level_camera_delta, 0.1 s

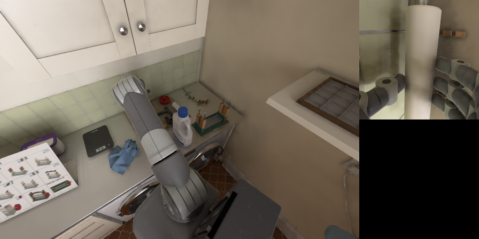R -340 790 846, -25 90 36, 52 44 -73, 37, tips 0 -30 175, 30 30 178, 0 30 178, -30 30 178. Base. Head -49 49. Camera 861, 0 76 65, 100 0 0

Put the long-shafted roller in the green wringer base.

R501481499500500500485t500528489i500483495m500484496r500483495 B500500500 E501500
